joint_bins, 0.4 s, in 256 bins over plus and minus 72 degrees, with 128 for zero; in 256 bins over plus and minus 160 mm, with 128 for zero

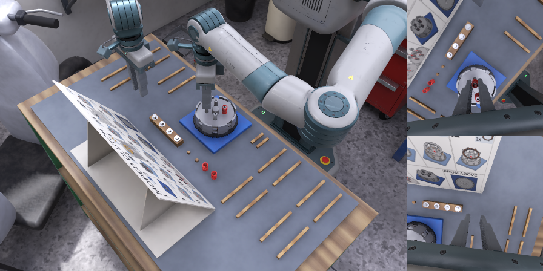R joints 83 35 -83 100 -96 94 -114, 615 -166 111, 0 0 -100, -2 -100 0, 26. L joints 82 18 -83 112 84 -97 47, 506 8 116, 0 0 -100, -71 -71 0, 16. Torso joints 730. Camera 976 531 909, -39 -45 -81, -75 66 -1

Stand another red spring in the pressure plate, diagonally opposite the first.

128 128 128 128 128 128 128 51 127 128 128 128 127 128 128 17 128
